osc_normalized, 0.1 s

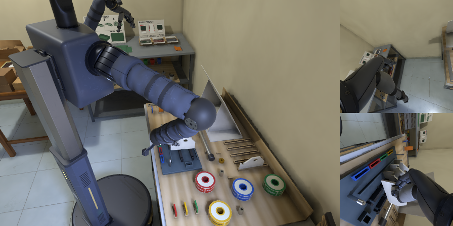R 279 -327 102, 53 -38 -76, 50 86 -8, 0, tips 17 39 124, 22 55 125, 4 52 125, -12 49 121, -28 51 109. L 528 295 481, 0 0 -100, -100 0 0, 96, tips 15 12 123, 21 -106 124, 4 -106 125, -13 -107 122, -28 -104 102. Base. Camera -305 -808 891, 58 53 -62, 67 -75 -1

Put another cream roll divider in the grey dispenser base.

[0.001, 0.001, -0.006, 0.000, 0.000, 0.014, 0.99, 0.000, 0.000, 0.000, 0.000, 0.000, 0.000, 0.000, 0.000, 0.000, 0.000, 0.000, 0.000, 0.000, 0.000, 0.000, 0.000, 0.000, 0.000, 0.000, 0.000, 0.000, -1.00, 0.000, 0.000, 0.000, 0.000, 0.000, 0.000, 0.000, 0.000, 0.000, 0.000, 0.000, 0.000, 0.000, 0.000, 0.000, 0.000, 0.000, 0.000]
